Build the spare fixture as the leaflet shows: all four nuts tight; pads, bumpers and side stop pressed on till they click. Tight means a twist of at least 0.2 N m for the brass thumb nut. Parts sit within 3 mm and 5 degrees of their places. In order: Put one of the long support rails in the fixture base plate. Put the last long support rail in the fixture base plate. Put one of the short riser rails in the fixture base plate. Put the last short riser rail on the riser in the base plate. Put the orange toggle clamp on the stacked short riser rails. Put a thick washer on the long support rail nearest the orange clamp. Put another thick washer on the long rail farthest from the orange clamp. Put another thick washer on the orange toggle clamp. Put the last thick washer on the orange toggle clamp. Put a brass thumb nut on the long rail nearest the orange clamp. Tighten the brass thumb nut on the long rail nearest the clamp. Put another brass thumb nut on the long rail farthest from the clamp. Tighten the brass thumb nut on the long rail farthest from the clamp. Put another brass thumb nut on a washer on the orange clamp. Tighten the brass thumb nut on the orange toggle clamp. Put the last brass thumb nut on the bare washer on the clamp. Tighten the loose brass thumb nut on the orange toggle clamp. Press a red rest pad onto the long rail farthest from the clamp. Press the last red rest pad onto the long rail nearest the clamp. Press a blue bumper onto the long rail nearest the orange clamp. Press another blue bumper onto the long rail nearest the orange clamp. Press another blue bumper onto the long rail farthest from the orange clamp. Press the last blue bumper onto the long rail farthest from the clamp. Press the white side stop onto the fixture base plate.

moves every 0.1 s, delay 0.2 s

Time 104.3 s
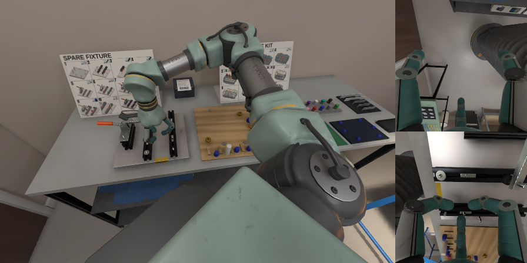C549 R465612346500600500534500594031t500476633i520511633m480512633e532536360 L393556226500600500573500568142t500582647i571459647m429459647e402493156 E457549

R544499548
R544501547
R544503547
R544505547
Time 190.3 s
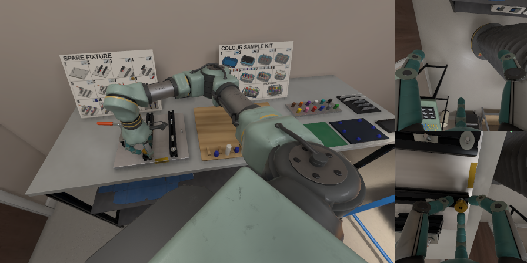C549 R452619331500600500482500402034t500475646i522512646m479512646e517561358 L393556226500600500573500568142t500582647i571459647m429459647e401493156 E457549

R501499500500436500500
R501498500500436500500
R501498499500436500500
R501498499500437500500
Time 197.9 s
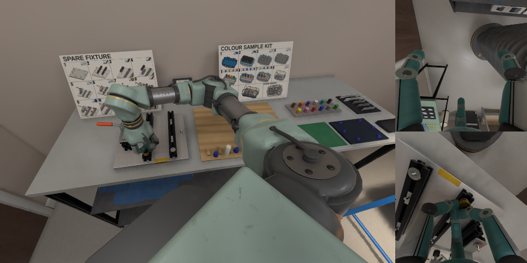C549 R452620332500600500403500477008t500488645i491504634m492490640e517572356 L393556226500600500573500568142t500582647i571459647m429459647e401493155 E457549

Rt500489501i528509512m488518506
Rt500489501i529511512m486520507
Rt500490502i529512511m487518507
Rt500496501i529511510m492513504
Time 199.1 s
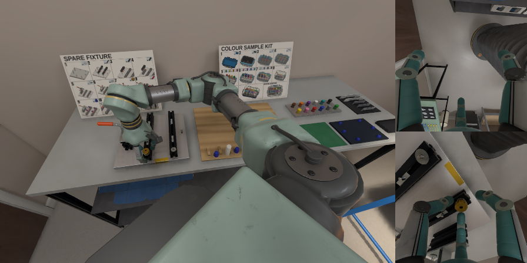C549 R452620331500600500421500438049t500475647i541520650m478513647e517568357 L393556226500600500573500568142t500582647i571459647m429459647e401493156 E457549

R501498500500450500500i482493496
R501498500500453500500
R501498500500468500500
hold
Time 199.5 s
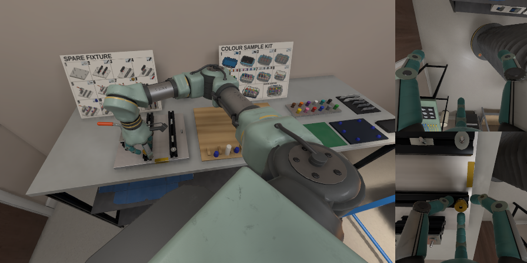C549 R452620331500600500473500404036t500475647i524514647m478513647e517563358 L393556226500600500573500568142t500582647i571459647m429459647e401493156 E457549

hold
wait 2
R502500500
hold
Rt500505500i496498500m505498500
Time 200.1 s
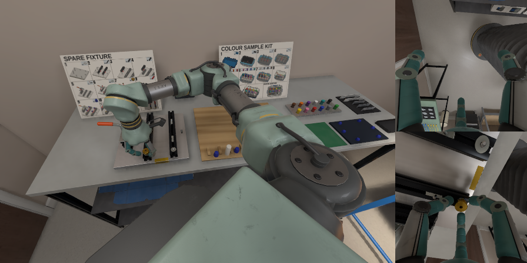C549 R452620331501600500493500400035t500475647i522513647m478513647e517560358 L393556226500600500573500568142t500582647i571459647m429459647e401493156 E457549

Rt500506500i496497500m505497500
Rt500506500i496497500m505497500
Rt500506500i495497500m505497500
Rt500506500i495498500m505497500
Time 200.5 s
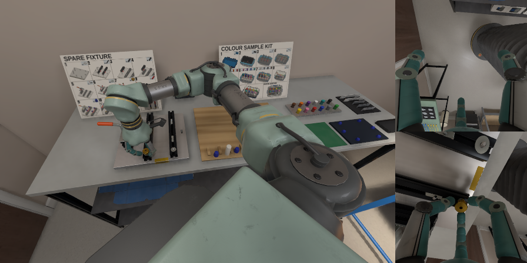C549 R452620331501600500493500400026t500480647i519511647m481511647e517561358 L393556226500600500573500568142t500582647i571459647m429459647e401493156 E457549

Rt500501499i498499500m501499499
Rt500511494i488493493m514492492
Rt500520489i476486484m525485483
Rt500527484i469482476m533481475
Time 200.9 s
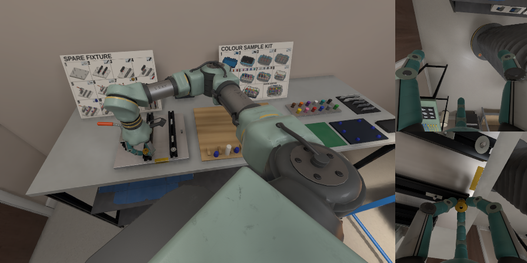C549 R452620331501600500493500400021t500483647i516509647m484510647e517560358 L393556226500600500573500568142t500582647i571459647m429459647e401493156 E457549

hold
R501498500500501501500m531481476
R501498499500508501500
R501498499500515500500t500525485m531480476
R501498499500521500500
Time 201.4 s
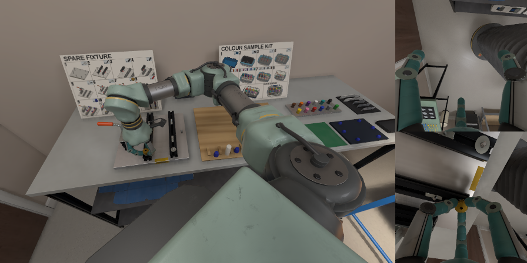C549 R452620331500600500492500400018t500484646i516507646m485510646e517561358 L393556226500600500573500568142t500582647i571459647m429459647e401493156 E457549

R501498499499523500500i468486477m529479476
R501498499500523500500
R502498499500523500500m526476477
R502498499500523500500
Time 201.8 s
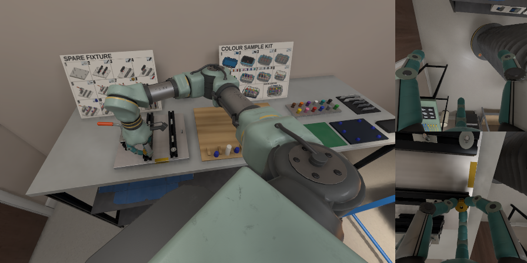C549 R452620331500600500464500407018t500484646i517506646m489513646e517563358 L393556226500600500573500568142t500582647i571459647m429459647e402493155 E457549

R502498499500523500500i466489477m523473478
R502498499500523500500
R502498498499524500500i464492477m519470479
R501497499500524501500i465494478m519468478
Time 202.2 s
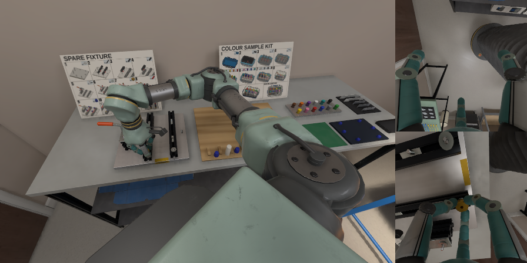C549 R452620332500600500442500418019t500484646i518503646m492515645e517565357 L393556226500600500573500568142t500582647i571459647m429459647e402493155 E457549

R500497501500522501500t501526484i469497481m519466477
R499497502500515501500t501526484i470499482m519464476
Rt501526484i471500483m518463476
Rt501526484i471502483m517461475
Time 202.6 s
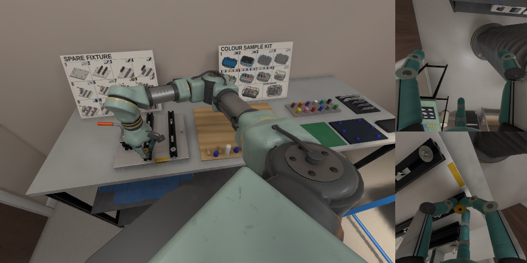C549 R452620331500600499421500439016t500484646i513500644m492517645e517568357 L393556226500600500573500568142t500582647i571459647m429459647e401493156 E457549

hold
R499497502501501500500t501526484i471503484m516460475
Rt501526484i471504484
Rt502526484i470505484
R499497503500501501500t501520489i477502488m519469479
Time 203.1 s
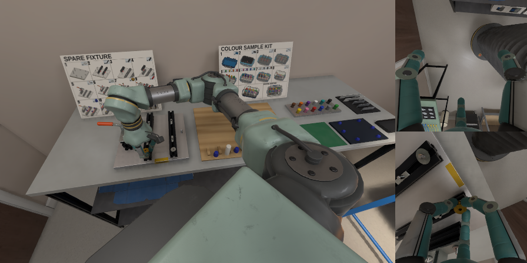C549 R452620331501600500420500440016t500484646i513501644m492517645e517568357 L393556226500600500573500568142t500582647i571459647m429459647e401493156 E457549

Rt500507497i493500497m507492496
Rt500499500i501500500m499500500
Rt500498500i501501500m497500500
Rt500497500i501502500m496500500
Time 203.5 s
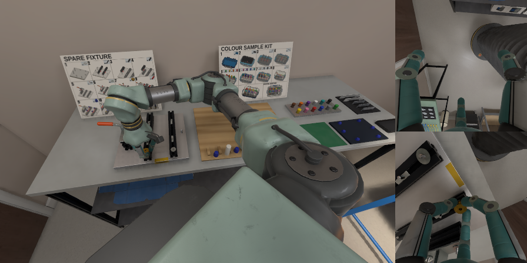C549 R452620331500600499420500441019t500483647i515501644m493519645e517568357 L393556226500600500573500568142t500582647i571459647m429459647e401493156 E457549

Rt500496499i501503499m495500500
Rt500494500i504507501m491500501
Ri504511501m491496501
Ri505509501m493495501
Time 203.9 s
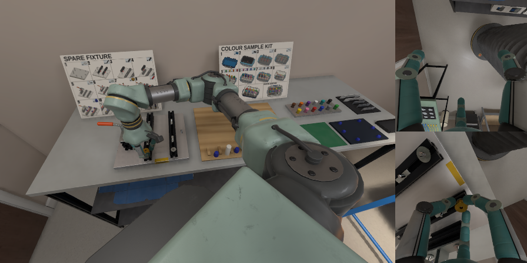C549 R452620331500600500419500441026t500479646i519502645m488519645e517568357 L393556226500600500573500568142t500582647i571459647m429459647e401493156 E457549

Ri502506501m496496501
R501499499500497500500i500502501
R501499499500481500500m498499500
R501499499500464500500
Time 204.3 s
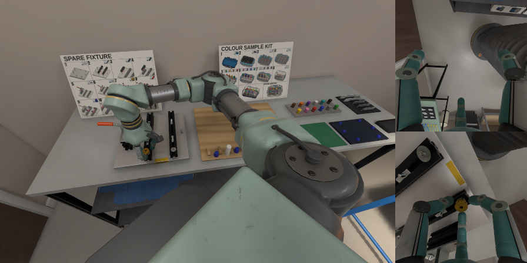C549 R452620332500600500419500441035t500475647i523513646m480514647e517568357 L393556226500600500573500568142t500582647i571459647m429459647e401493156 E457549

R502499500500452500500
R502499500500452500500
R501499500500467500500
R501499500500484501500
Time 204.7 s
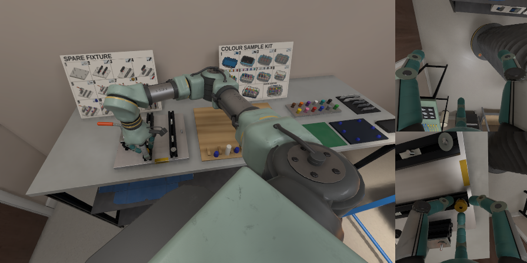C549 R452620331500600500453500412035t500475647i522513647m478513646e517565358 L393556226500600500573500568142t500582647i571459647m429459647e401493156 E457549

hold
hold
R501499500500500500500
hold
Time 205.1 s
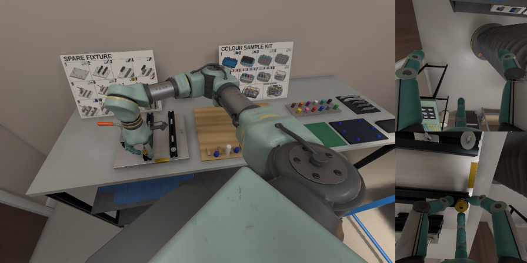C549 R452620331500600500473500404035t500475647i522513647m478513646e517562358 L393556226500600500573500568142t500582647i571459647m429459647e401493156 E457549

hold
Rt500504500i496498500m503498500
Rt500505500i496497500m504497500
Rt500505500i496497500
Rt500505500i495497500m504497500
Rt500505500i495498500m504498500
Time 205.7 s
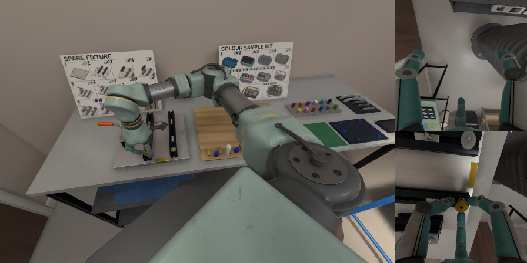C549 R452620332500600500473500404026t500479647i519510647m481511647e517562358 L393556226500600500573500568142t500582647i571459647m429459647e401493156 E457549

Rt500505500i498499500m504498500
Rt500505497i493496496m507496496
R502499499t500515492i480489488m519489489
Rt500523486i470483478m529484479
Rt500525485i469482476m531483477
